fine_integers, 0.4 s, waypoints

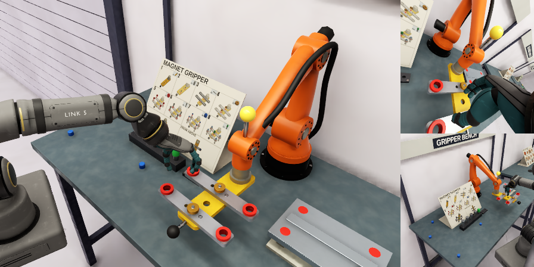R 486 -211 231, 1 0 -100, 85 -53 1, 45, tips 13 10 105, 18 68 105, 3 68 106. Base. Camera 214 -746 782, 42 69 -60, 86 -51 1
48584,-21117,23076,27365,15220,134,4543,1269,1015,10464,1792,6820,10531,326,6815,10551,0,0,0

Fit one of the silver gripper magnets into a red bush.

50498,-4093,21087,24183,19989,161,4527,1300,1058,10481,1789,6840,10532,332,6752,10557,-3,-4,-2
